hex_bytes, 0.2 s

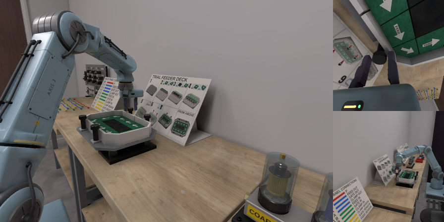R -183 197 781, 0 100 -1, -90 0 -43, 37. Base. Camera 315, 1 26 97, 100 -2 0

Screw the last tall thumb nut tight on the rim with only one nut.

8587EE8027FA7EC2E27B7800800800
